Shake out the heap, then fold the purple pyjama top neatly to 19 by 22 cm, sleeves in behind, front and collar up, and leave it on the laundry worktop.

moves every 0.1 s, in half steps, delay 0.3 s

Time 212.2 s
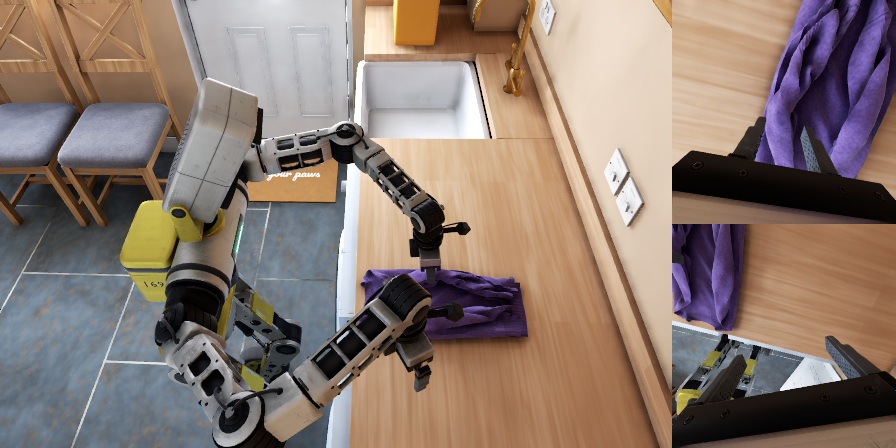C550 R521715347505600502542500409109e461678305 L549764426514599499494500400046e498703484

L502506496500500500488
L500500496
L500500496500500500490
L500500496
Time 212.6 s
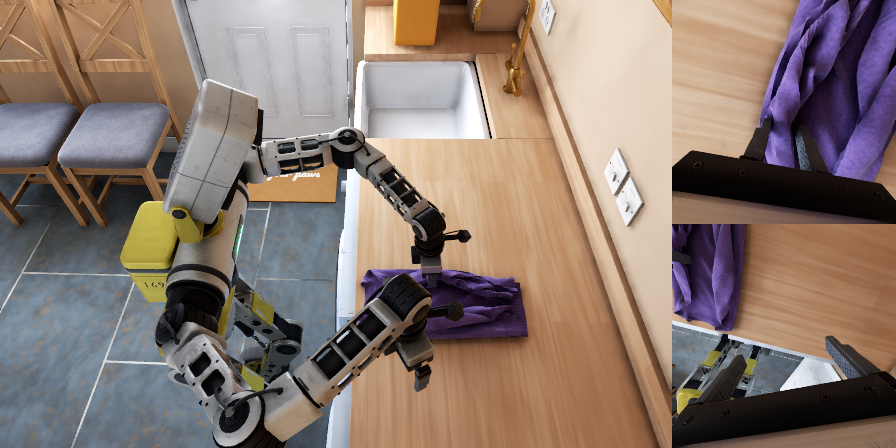C550 R521714347505600502542500409109e461678306 L550768425514599499494500400023e498705482

L500500496500500500494
L500500496500500500494
L500500496
hold
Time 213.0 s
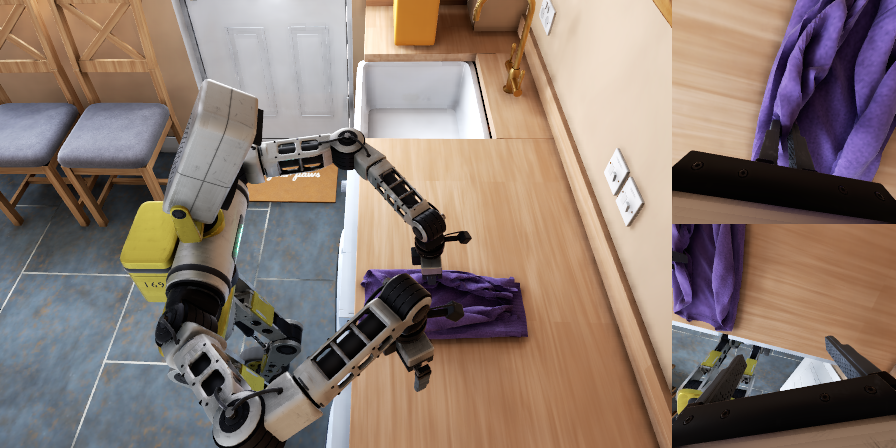C550 R521714347505600502542500409109e461678306 L550768424514599499494500400005e498705481

hold
L500500500
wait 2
L502490496
L501482492
L501482487
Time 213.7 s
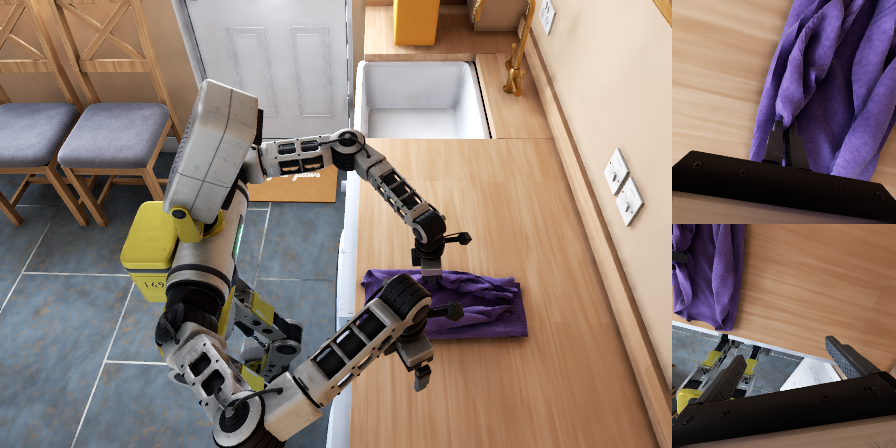C550 R521714347505600502542500409109e461678306 L549768424514599499494500400005e498705481

L502488486
L503498484
L503506484
L503508484
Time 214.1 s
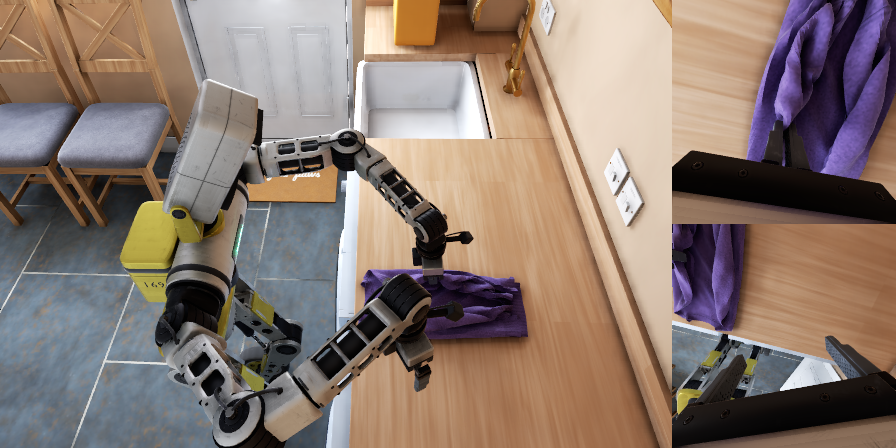C550 R521714347505600502542500409109e461678306 L550765421513599499494500400005e498704479

L502508486
L501506492
hold
hold
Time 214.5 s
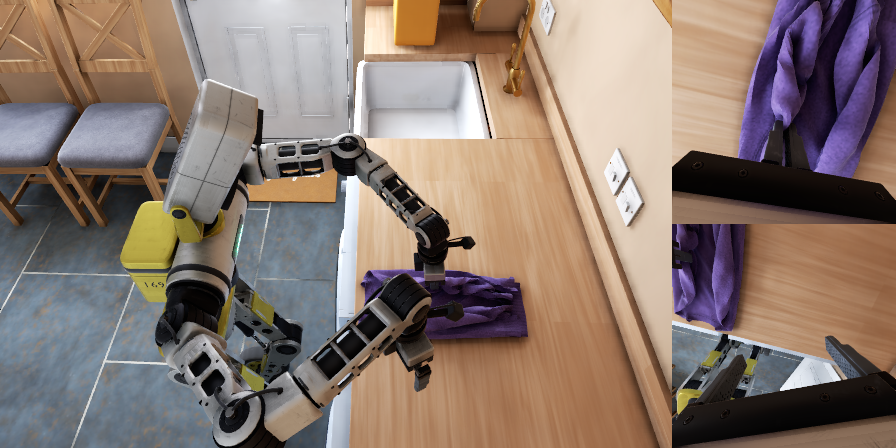C550 R521714347505600502542500409109e461678306 L550766418513599499494500400005e499705475

L499500493
L499500488
L499500487
L500500489
L500502489
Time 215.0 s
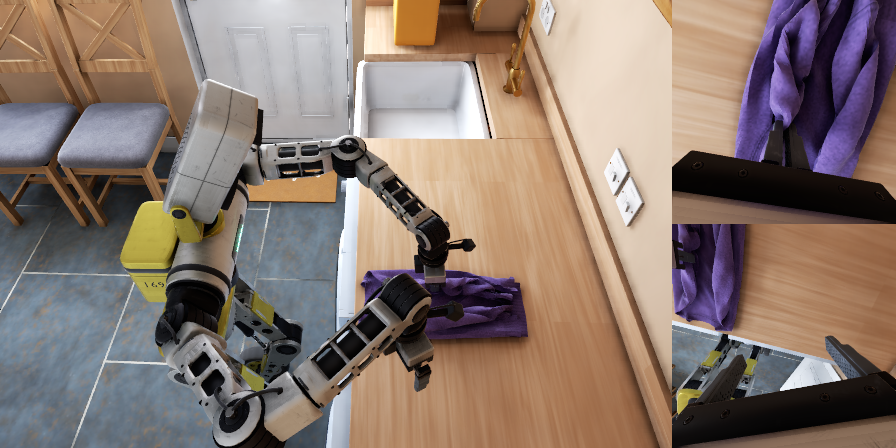C550 R521714347505600502542500409109e461678306 L550767417514599499494500400005e499705474

L499502488
L500500491
hold
hold
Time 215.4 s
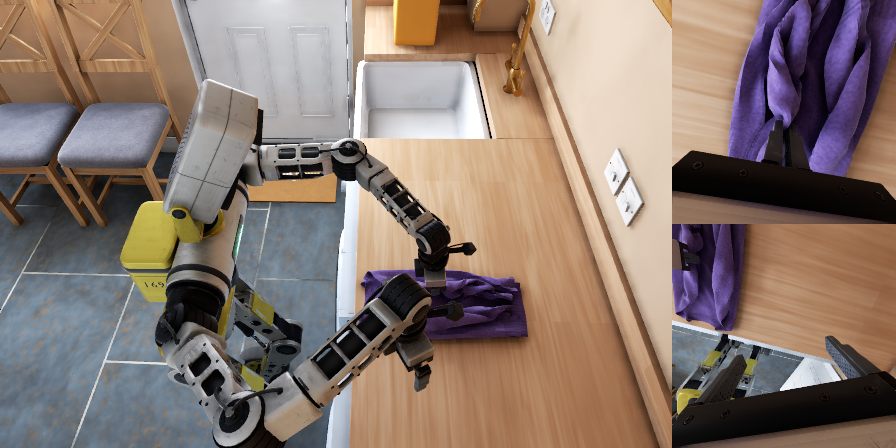C550 R521714347505600502542500409109e461678306 L550767415513599499494500400005e499706472

hold
R496506505499514502495 L500500500500500500506
R493512510500530504489 L500500500500500500517
R490514513502536505500
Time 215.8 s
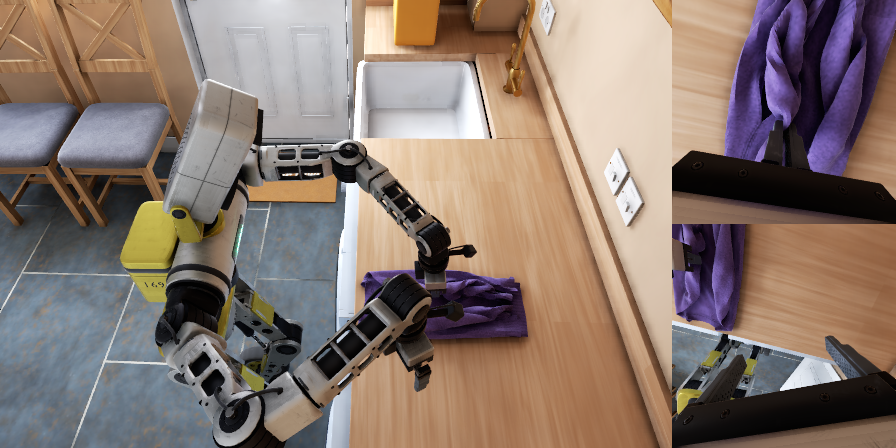C550 R521714347505600502542500409109e461678306 L550767413513599499494500400005e499706471

R490516513502534505495 L499496502
R487518514500534504500e500494500 L497478501
R488518517500534504494e499492502 L497456501
R486518516500536504500 L497446503
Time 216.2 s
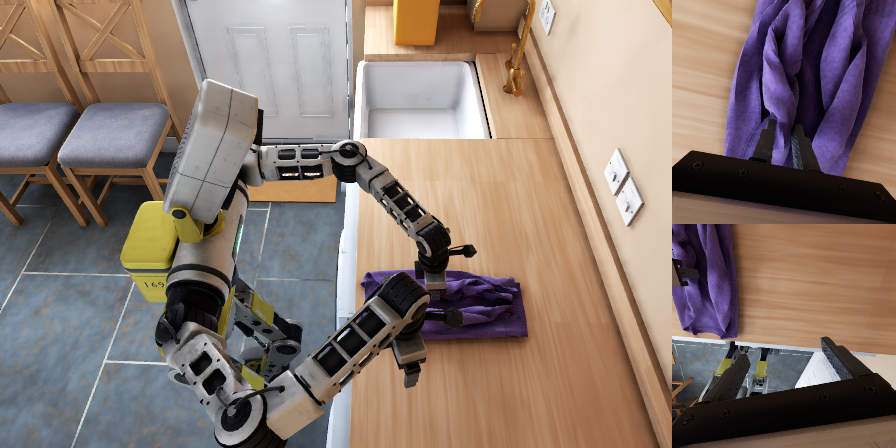C550 R519717349502600502522501403093e462678306 L550767413513599499494500400022e499706471

R486520516502536505494 L494450504500502500504
R487520518502534505500 L489458506500514500500
R486520518502534505495 L484468511498528499503
R487520520500534504500 L477474516498534499500
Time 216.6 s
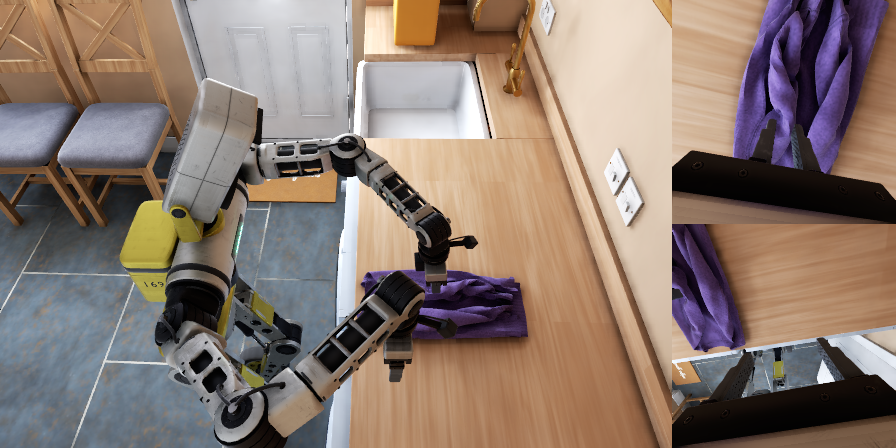C550 R516721353499600502492502400081e462678306 L549757414514599499494500400026e499701473

R487522520500534504494 L472474518499534497500e494482543
R487524520500534504500 L468476523501534498500e490480546
R487524520502534505495 L464480528500536500505
R488524523502534505500 L461482529500536500500
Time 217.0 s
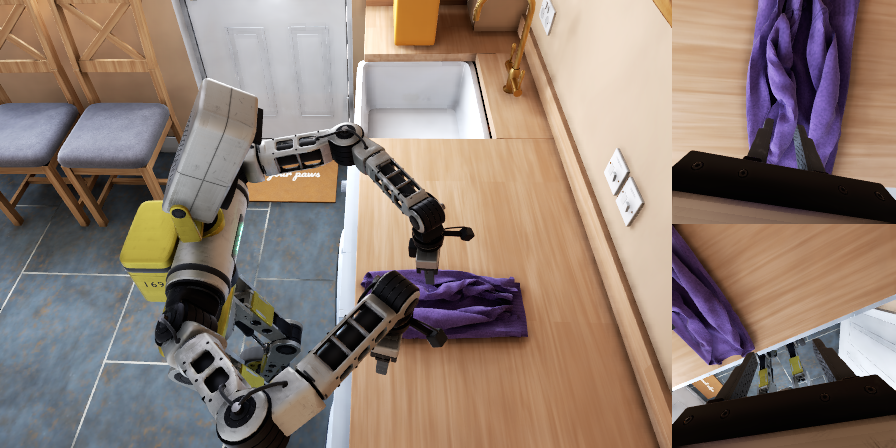C550 R513725356496600503470502405070e462678306 L545751417514599496474499403029e498698478

R487524525502536505494e505496504 L459484528500534500503
R488524523500536504500e504494506 L459486528500534500500
R489524524500534504500 L460488526498534499500
R490526526503534503500 L462492520498534499500
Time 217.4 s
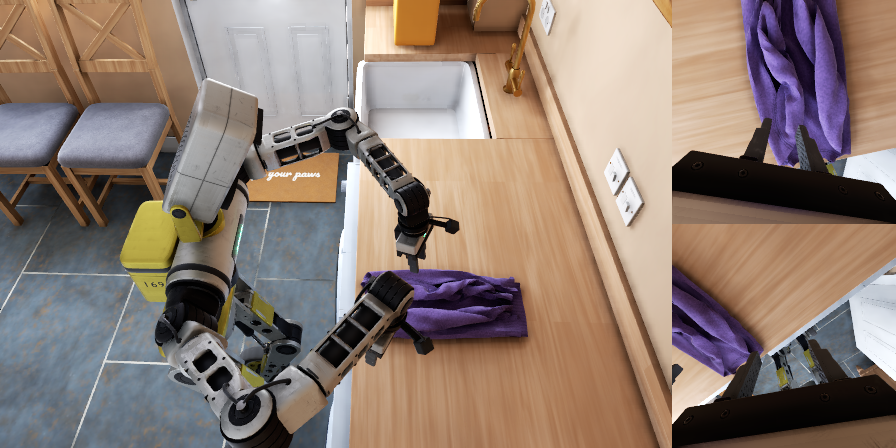C550 R510731362493600506443501418059e463678307 L536746423514599492447500415037e495695492

R491528529504534502495 L465496515500534500500
R490530533504532502500 L465502510500534500500
R490532537504532502497 L466508507498534499503
R491534540504532502500 L466514507498534499500
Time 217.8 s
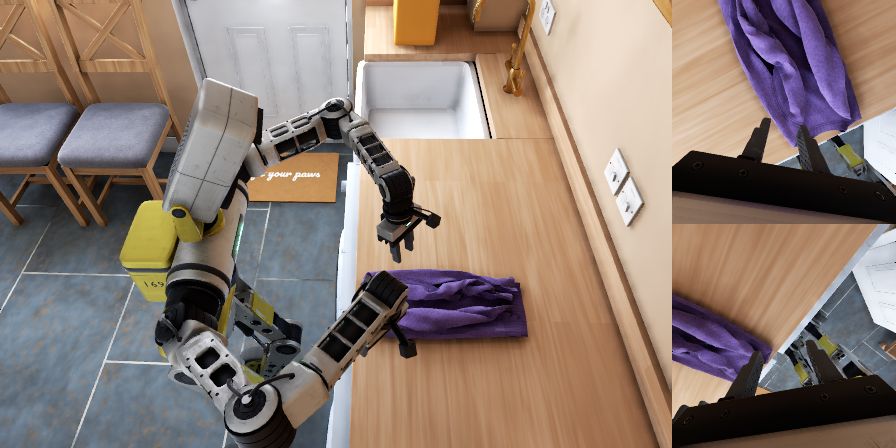C550 R508736367492599508426500433054e464678308 L529744427512598488429500429037e492695499

R493536541504532500497 L466518507500534500500
R493536541506532501500e515498515 L465522504499536502500e491510520
R492536542505534502497 L465526504497534501500e491512520
R495534541504534502500 L467528505498534499500e492518518
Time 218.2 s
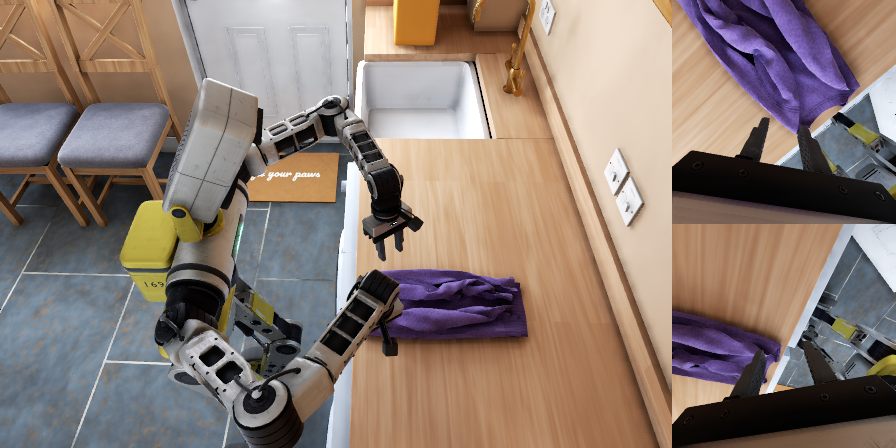C550 R506743375494599512412501452048e467679310 L522746429509598484414500450040e490697505

R494534539504532502497 L469530506498534499500e491514516
R494532537504532502500 L472528505498534499500e492514512
R496528533504534500497 L474524504500534500500
R496524529504534500500 L477520503498534499500
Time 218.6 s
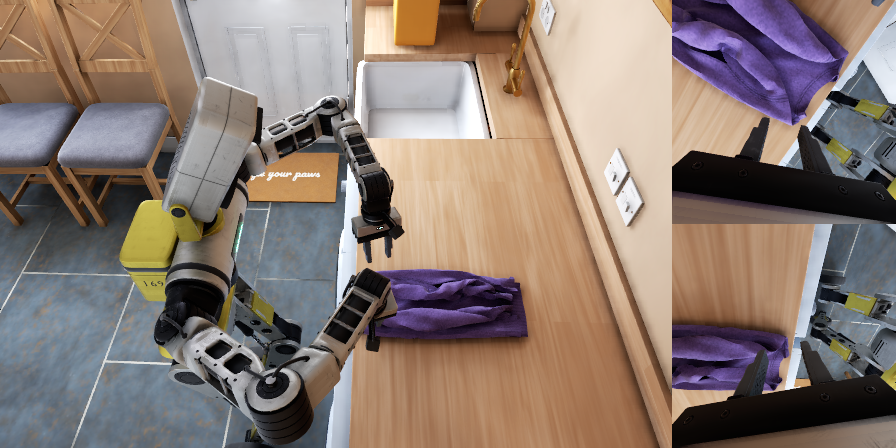C550 R505751384497599516403501476042e471679314 L514752430505598481403500474040e488700509

R496522524504530502500 L481518503497532501500
R498512514504518502500 L488510501499520502500
hold
hold
